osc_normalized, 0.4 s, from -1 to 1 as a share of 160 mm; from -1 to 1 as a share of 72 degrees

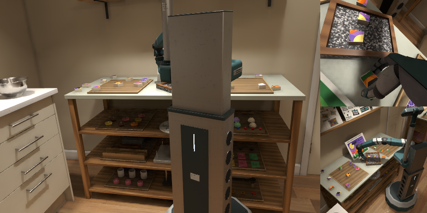R 427 549 40, 47 15 -87, -76 -43 -48, 58, tips 15 10 124, 21 83 125, 4 83 126. Base. Camera -1020 -471 402, 76 57 -31, 58 -81 -6

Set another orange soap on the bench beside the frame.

[0.028, -0.126, 0.285, 0.022, -0.015, -0.053, -0.17, 0.000, 0.000, 0.000, 0.000, -0.010, 0.000, 0.000, 0.000, 0.000, 0.000, 0.000, 0.000]
